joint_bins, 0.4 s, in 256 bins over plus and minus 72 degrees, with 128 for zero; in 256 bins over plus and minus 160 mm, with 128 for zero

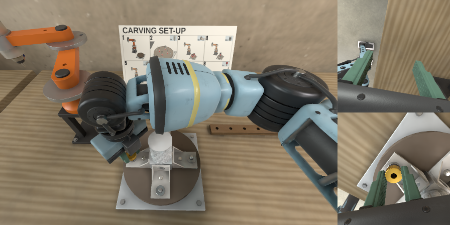R joints 116 -3 -87 96 -94 94 -130, 382 104 87, 0 0 -100, 76 -66 0, 25. L joints 106 113 -56 132 -72 101 -68, 261 479 207, 1 1 -100, 100 -2 1, 68. Torso joints 351. Base. Head 0 50. Camera 209 0 468, 64 0 -77, 0 -100 0

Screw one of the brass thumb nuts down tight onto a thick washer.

131 119 125 117 133 138 145 0 128 128 128 128 128 128 128 157 128 128 128 128 128 128
